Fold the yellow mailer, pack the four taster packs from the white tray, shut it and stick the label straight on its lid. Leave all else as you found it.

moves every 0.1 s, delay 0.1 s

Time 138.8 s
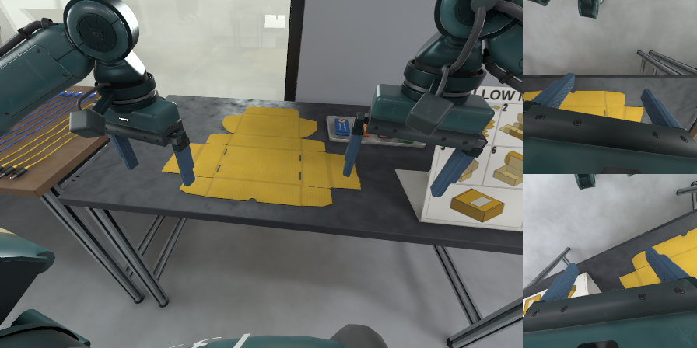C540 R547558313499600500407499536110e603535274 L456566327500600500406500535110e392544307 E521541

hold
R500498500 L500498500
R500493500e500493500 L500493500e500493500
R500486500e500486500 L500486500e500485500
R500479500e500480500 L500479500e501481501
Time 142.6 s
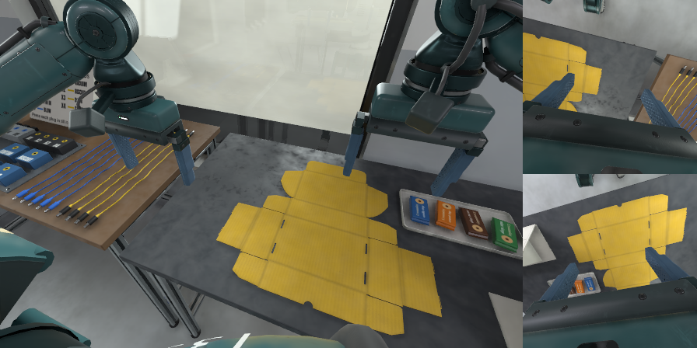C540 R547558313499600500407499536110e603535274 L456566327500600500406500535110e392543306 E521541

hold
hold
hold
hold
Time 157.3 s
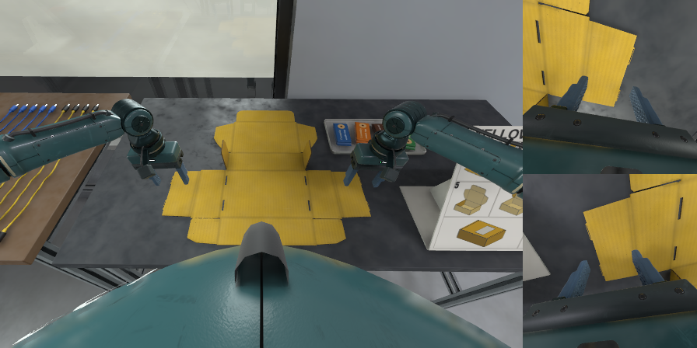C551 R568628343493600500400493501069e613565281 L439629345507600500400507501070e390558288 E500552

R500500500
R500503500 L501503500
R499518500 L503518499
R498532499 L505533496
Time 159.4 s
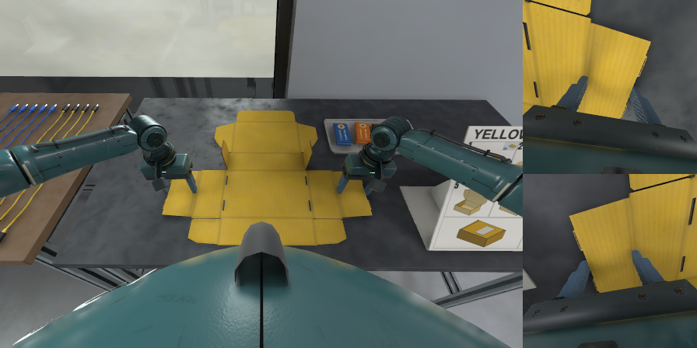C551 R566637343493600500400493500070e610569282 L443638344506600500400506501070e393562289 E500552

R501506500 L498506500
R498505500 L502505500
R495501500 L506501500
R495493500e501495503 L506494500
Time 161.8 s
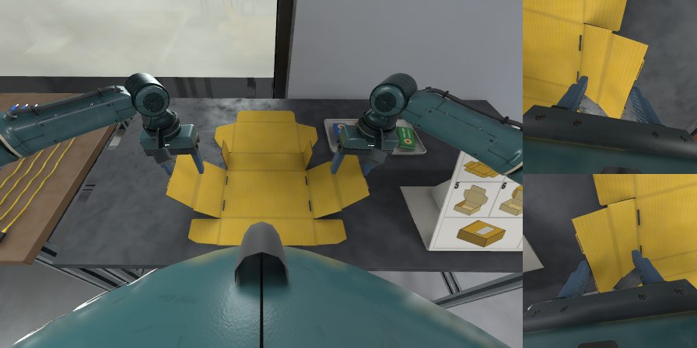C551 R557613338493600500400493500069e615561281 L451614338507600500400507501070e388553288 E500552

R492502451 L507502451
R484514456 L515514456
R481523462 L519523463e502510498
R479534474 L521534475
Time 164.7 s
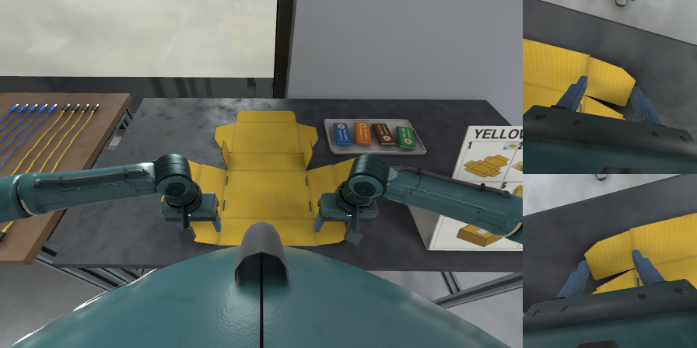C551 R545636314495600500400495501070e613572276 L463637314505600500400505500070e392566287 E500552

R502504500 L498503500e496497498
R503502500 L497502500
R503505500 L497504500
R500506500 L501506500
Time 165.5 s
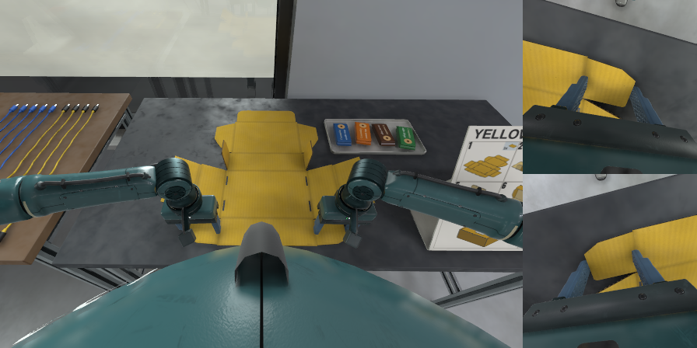C551 R545638314495600500400495501070e612573276 L463638314505600500400505500070e393566287 E500552

R492482499 L508481499
R489480500500500506500 L510479499500500494500
R487478500500500514500 L513479499500500486500
R484479500500499520500 L515480500500500480500
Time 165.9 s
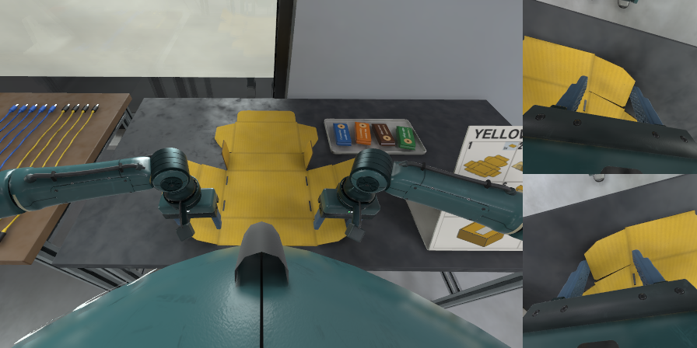C551 R543630314488599500401488501071e614570275 L465630314512599500401512500071e390563286 E500552

R482483499500499523500e515491484 L518483500500501477500
R484487500500500523500 L517487500500500477500
R486491500500500523500 L515491500500500477500
R485493500500500521492 L515493500500500479492
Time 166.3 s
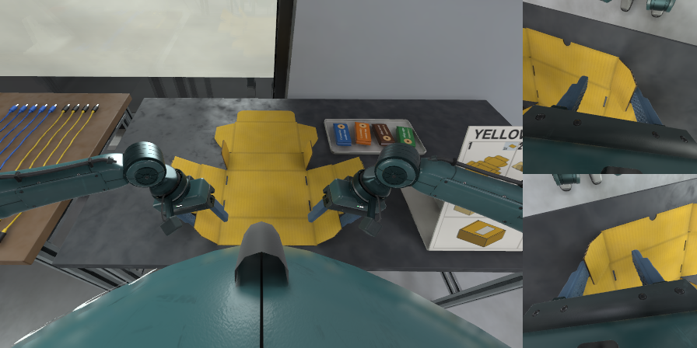C551 R536624314457590500410457500070e620568269 L472625314543590500410543500070e384563279 E500552

R483491501500500518500 L516491501500500482500
R481492501500500514484 L519492500500500486486
R479497500500500511500 L521498500500500488500e504506501
R477505499500500508492 L523505500500500491492
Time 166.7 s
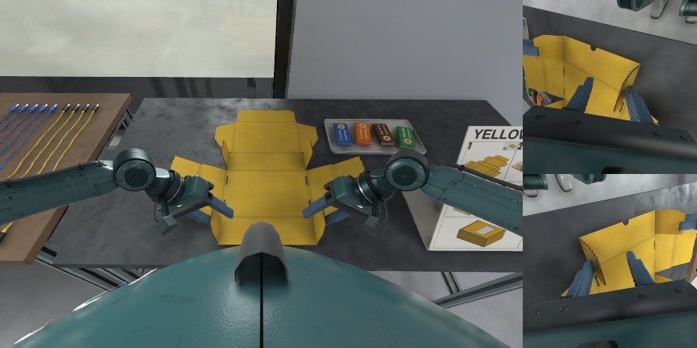C551 R529622314439579500421439500053e620570266 L479622314561579499421561500053e383565276 E500552

R477511500 L523511500
R480516500 L521516500
R483518500 L517518500
R487517500 L513517500
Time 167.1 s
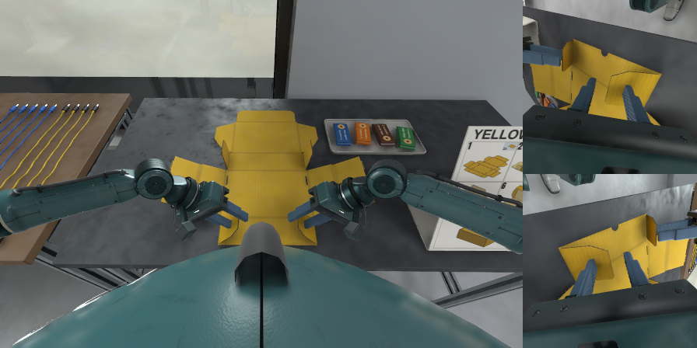C551 R520627314436577500423436500045e615576269 L488628314564577500423564500045e388570279 E500552

R491515500 L509516499
R494512499 L506512499
L503506500
R499493500501499500540 L500492501502501501485
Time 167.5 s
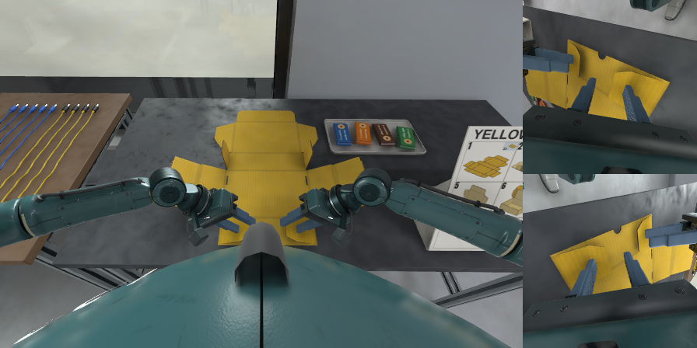C551 R517632314436577500423436500045e612579269 L491633314564577500423564500045e391573280 E500552

R500474500503496500540 L499476501504503504500
R501466500506489498540 L498468501507508508500
R502473499510481495535 L497475500512514512500
R501482500513475494500 L497483500516517516500
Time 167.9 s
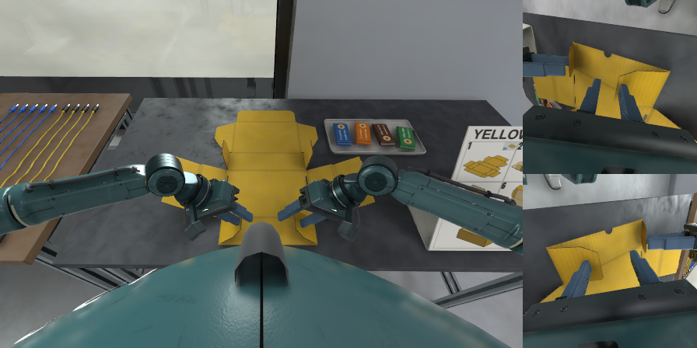C551 R518621314439579497422439483073e613575273 L490622314556583501418555516030e391568284 E500552

R501485499514473494500 L498486500517518517500
R503485499514473494500 L500486498517519518500e515485523
R506486499513474494500 L502490495517519518500e518486523
R509489500513474493500 L505494493517518517500
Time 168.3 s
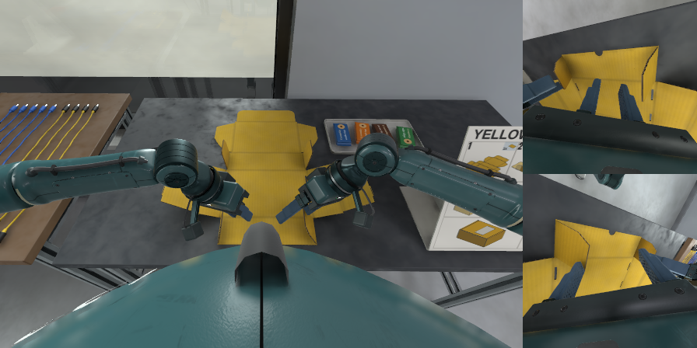C551 R519615313448585492432453444090e612571278 L490617313536593511417526548030e397562293 E500552

R513493500514474493500 L506498492517518517500
R516498500514473494500 L507501491517518518500
R519501500514473494500 L508502491517518518500
R519503501514474494500e506489500 L508502492517518517500
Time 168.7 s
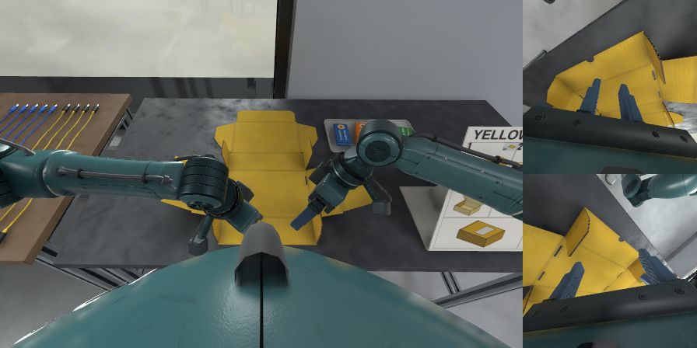C551 R526614313460591492456473414090e613567280 L493617309517594528430492571030e409561301 E500552

R518504501514474494500 L508502492517519517500
R517505501514474494500 L508503492517518517500
R517505501514474493500 L508505493517518517500
R514503501511480495500 L507507494517518518500
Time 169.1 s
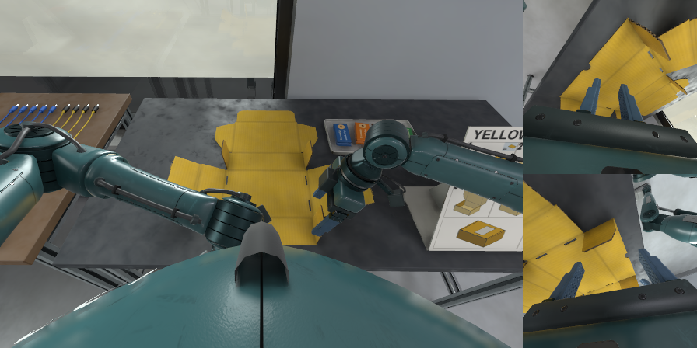C551 R533616314470595498491495401090e616563279 L496619306505588548457458580030e424561307 E500552

R507501500505490497500 L505509497517518518500e539497509
R502501500501497499500 L503511499517518517500e538496506
L502513501517518517500
L501510501513514513500
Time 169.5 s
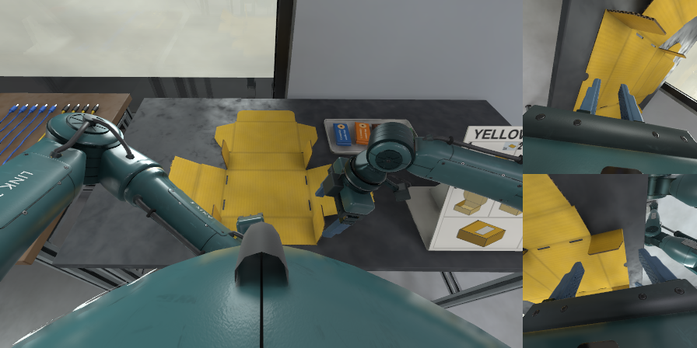C551 R535616314473596500500500400090e616563278 L498623305500573568491432573030e440559310 E500552

L500505501506507507500
hold
hold
hold
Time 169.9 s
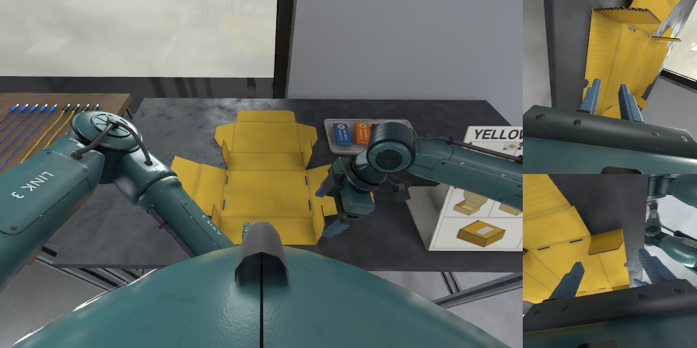C551 R535616314473596500500500400090e616563278 L498624306500569572500428569030e443559310 E500552

R499515501 L501500500500500500500
R499530501
R499537501
R499534501501500500466
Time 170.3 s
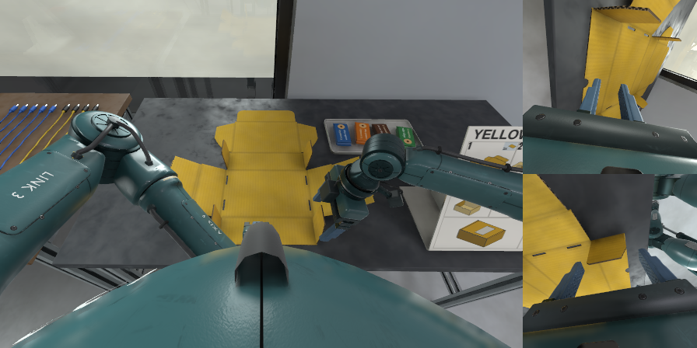C551 R534626314473596499500499400090e615567278 L498624306500569572500428569030e443559310 E500552

R499522501
hold
hold
hold
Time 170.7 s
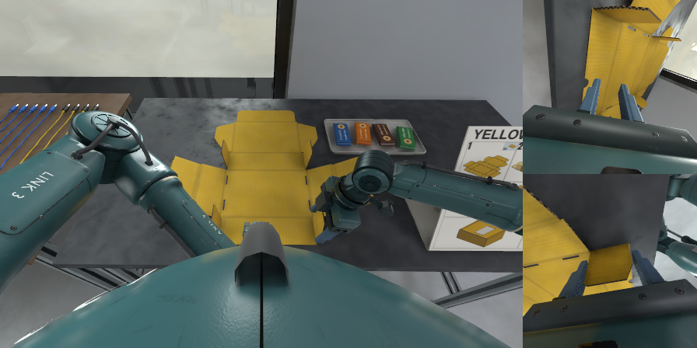C551 R534631314473596500500500400066e614569277 L498624306500569572500428569030e443559310 E500552

hold
R500501501499500500500
R500499503493501500500
R500497506486501500500
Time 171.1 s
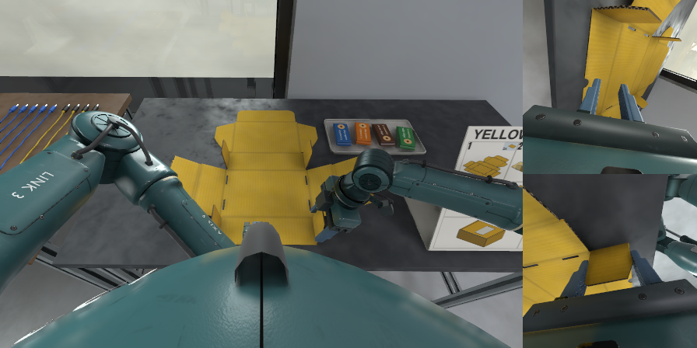C551 R534631315472596496499496400065e613569278 L498624306500569572500428569030e443559310 E500552

R501495507482500500500
R501496507482500500500
R500496507482501500500
R500497507481501499500
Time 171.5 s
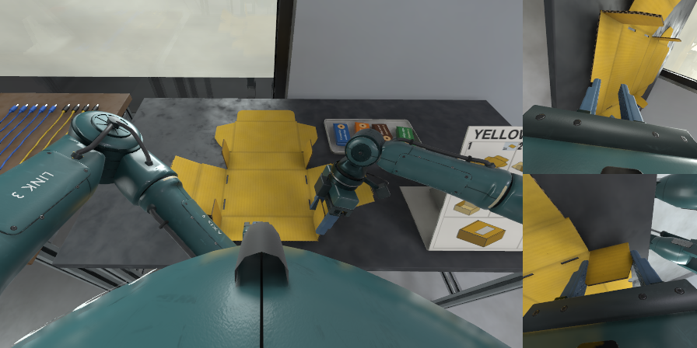C551 R534629318472592472500471404065e607569285 L498624306500569572500428569030e443559310 E500552

R500498508480501499500
R500498508480500499500
R500500508481500500500e475500518
R500500507482501500500 L500502501
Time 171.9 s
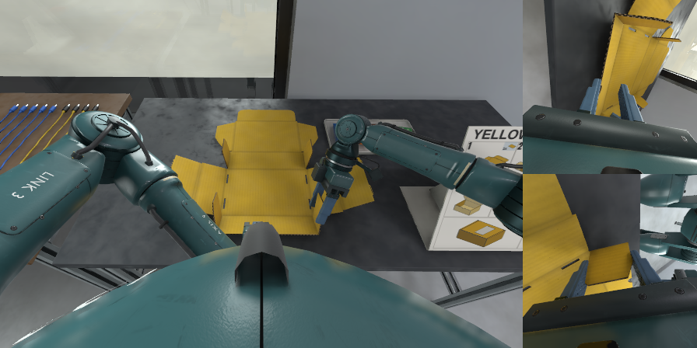C551 R534627321472581448500446416065e597570293 L498624306500569572500428569030e443559310 E500552

R501501508482501499500 L499509509
R500502507483500499500 L499516518
R500502505489500499500 L499520524
L500519522500501500470
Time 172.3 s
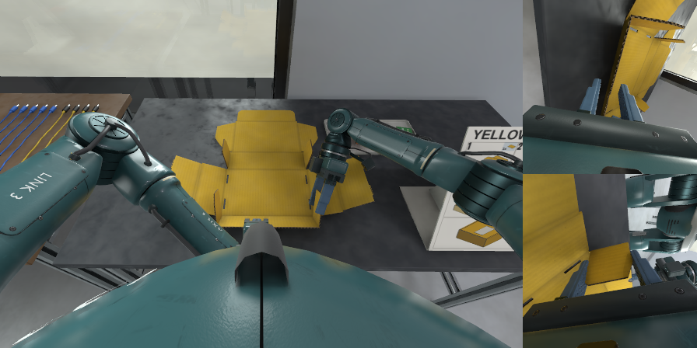C551 R534627324472567431500428430065e586571299 L498630312500569572500428569030e441560310 E500552

L500511514
L500504505
hold
hold
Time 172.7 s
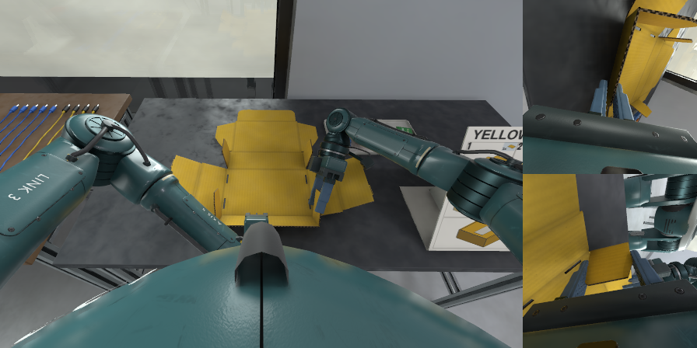C551 R534627324472568432500429430065e586571299 L498632316501568573500427568003e440560310 E500552

L500503497
R501503500498501500522
hold
hold
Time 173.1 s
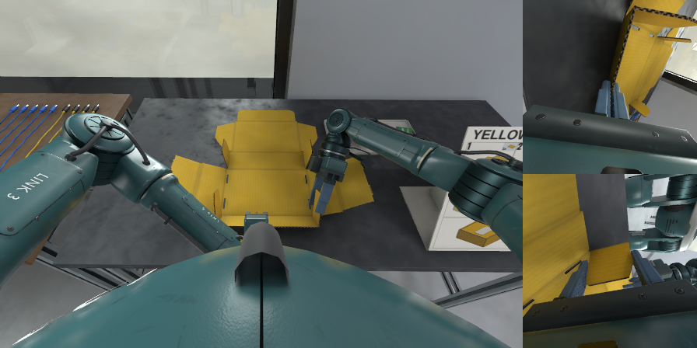C551 R534628324471567432500429430077e586571298 L498632316501568573500427568002e440560310 E500552

hold
hold
hold
R500498502
R500490511
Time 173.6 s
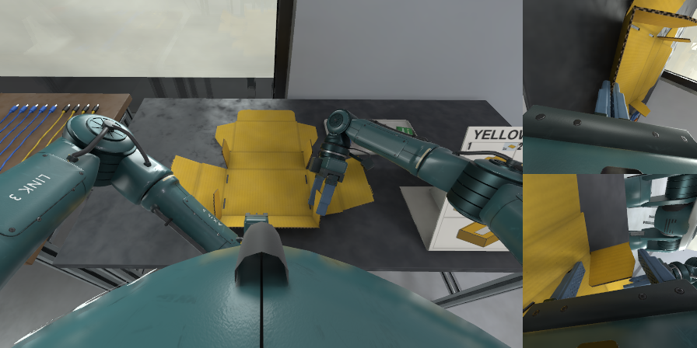C551 R534628324472567431500428431087e586571299 L498633316501568573500427568002e440560310 E500552

R500481521 L500502499497500500500
R500476526 L500501501491500500500
R500476527502499499500 L500499503484500500500
R501480533511498496500 L499499505480500500500e482479505
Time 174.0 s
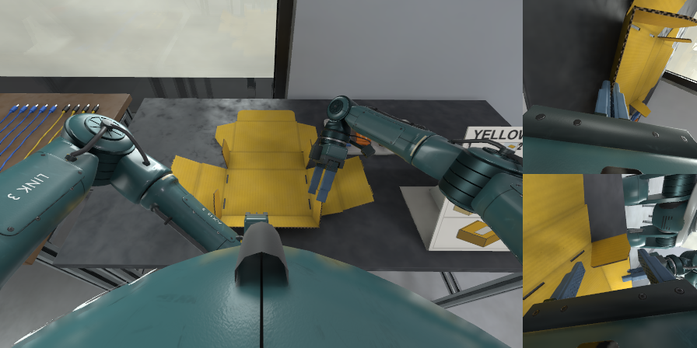C551 R534620332472567431500428430087e580566304 L498632316501573569500431573002e437558311 E500552

R501485539521497492500 L499499505480500500500e484480504
R501489545527497491500 L499500505480500500500
R501492547528496491500 L499500505480500500500
R502498548528496491500e496480508 L499501505480500500500
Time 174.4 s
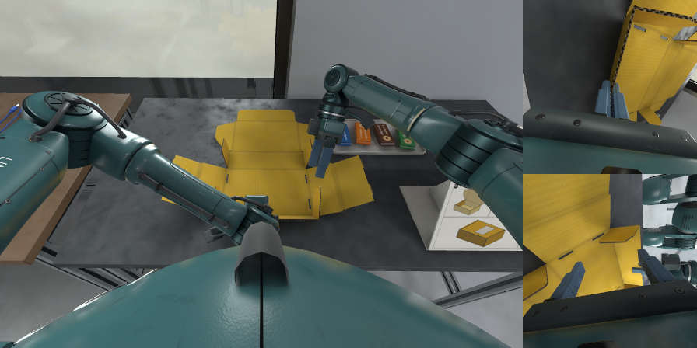C551 R535613348482586453496452412087e578557308 L498630319500588548501452588002e432550312 E500552

R502503549528496490500e495485505 L499501505480500500500
R502508549528496490500e494492503 L500502505480500500500
R501510545526496492500e494497503 L500503505480500500500
R500507529517497495500 L500503505480500500500
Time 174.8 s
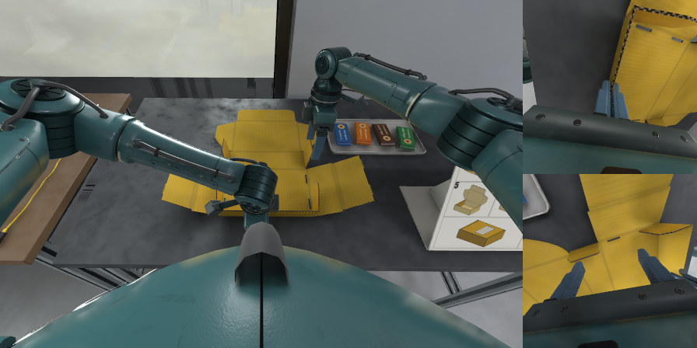C551 R536615368497599490498490401087e575552310 L498629322500597524501476597002e428547312 E500552

R500503511 L500504504482500500500
L500504502488500500500
hold
hold
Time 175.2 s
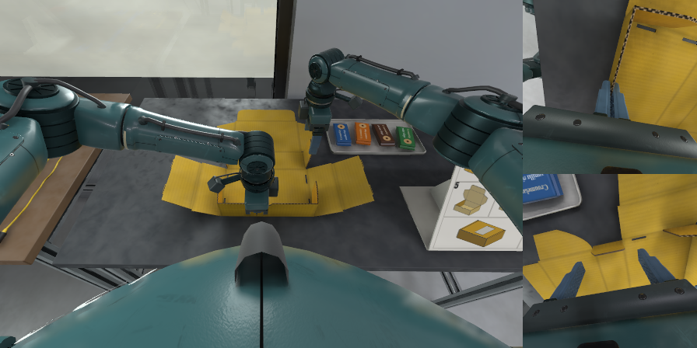C551 R535616373500600500500500400087e575552310 L498628324500600505501495600002e428548312 E500552

hold
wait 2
R501502500
hold
hold
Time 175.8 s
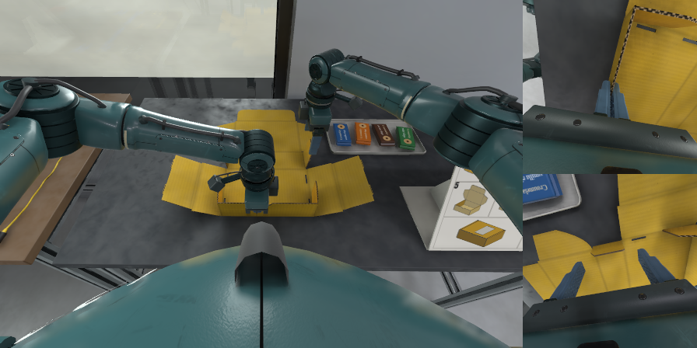C551 R536617373500600500500500400087e575553310 L498628324500600505501495600002e428547312 E500552

hold
R501514502 L500507499
R501529504 L500509500
R501537505
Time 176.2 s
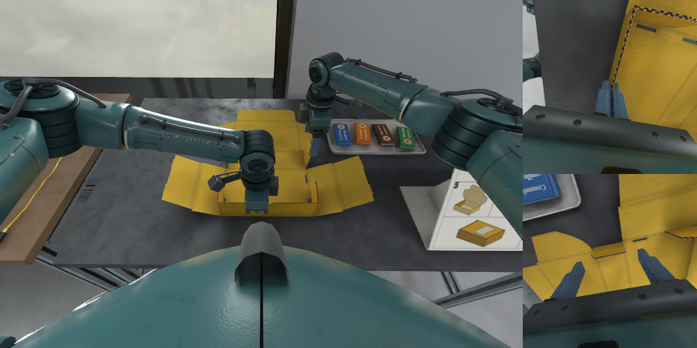C551 R536622374500600500500500400087e573555310 L498629324500600505501495600002e429548312 E500552

R501534506
R501522504
R501508502
hold
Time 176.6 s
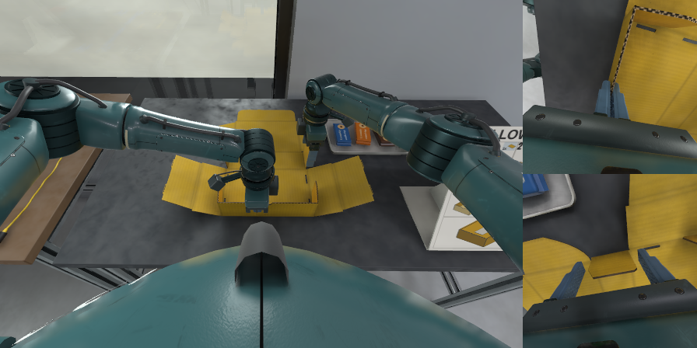C551 R536631375500600500500500400087e568559309 L498629324500600505501495600002e429548312 E500552

R500501501501501500468
hold
hold
hold
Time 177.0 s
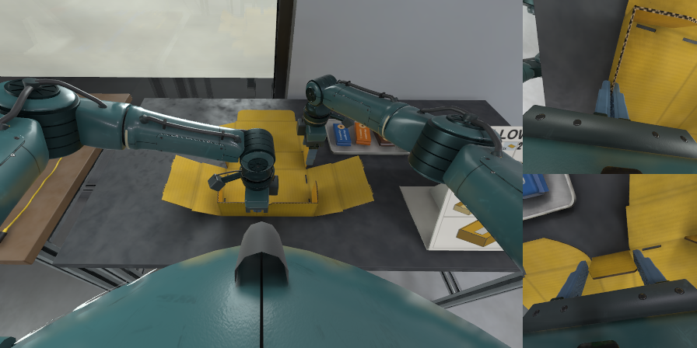C551 R536631375500600500499500400067e569559309 L498629324500600505501495600002e429548312 E500552

hold
hold
R501501501500499500500
R501499499507499499500
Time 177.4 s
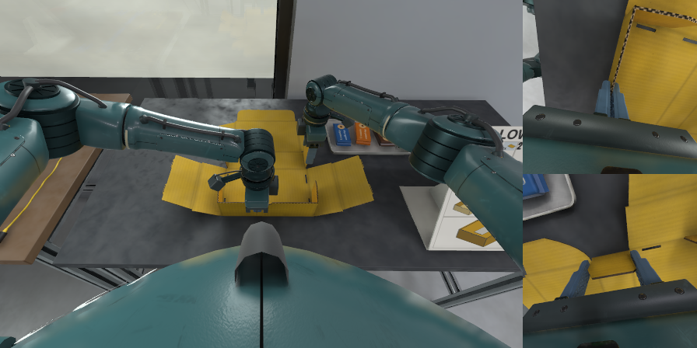C551 R536631375500600501499501400065e569559309 L498629324500600505501495600002e429548312 E500552

R501497497514500499500
R501496494518500500500
R501496493519500500500
R500497492519500500500e533498487
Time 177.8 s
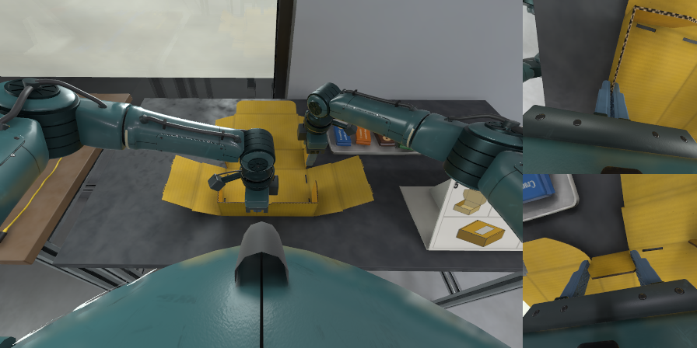C551 R536629373501597525499525403065e585560305 L498629324500600505501495600002e429548312 E500552

R500498492519499500500 L500510499
R500499491519499500500
R500499491518499500514
R499499489507499500509
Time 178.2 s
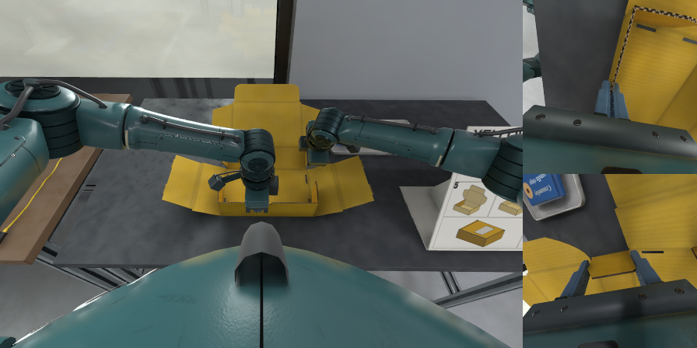C551 R536628370501586552499552414070e595561299 L498629324500600505501495600002e429548312 E500552

R499498486494499500510
R499494484485500500500
R500493481481500500500
R500493478478500500500
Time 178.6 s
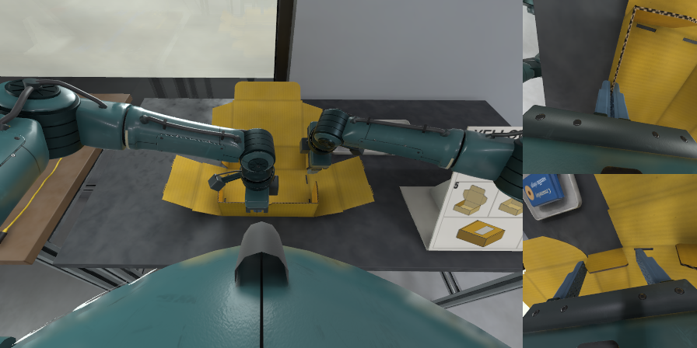C551 R536624365501592540499540408081e596558300 L498629324500600505501495600002e429548312 E500552

R500494477478499500500
R500496477477499500500
R499498477477500500500
R499501478481500500500
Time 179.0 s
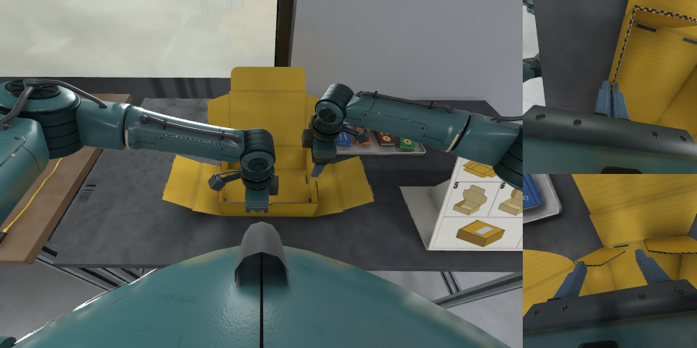C551 R536620357500599513499513401080e594555302 L498629325500600505501495600002e429548312 E500552

R500505479486500500500
R500509480
R500512480
R501513486
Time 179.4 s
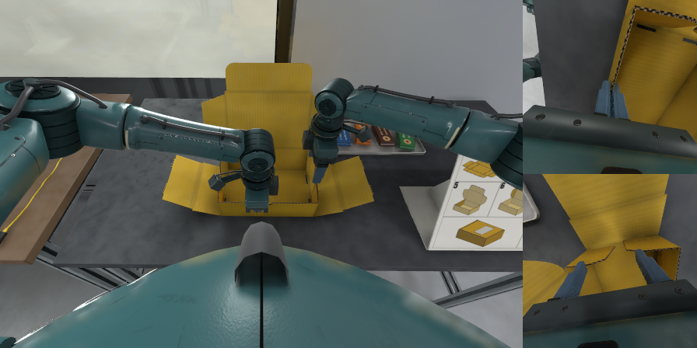C551 R536620349500600503498503400080e595556302 L498629325500600505501495600002e429548312 E500552

R501511493
R501510498
hold
hold
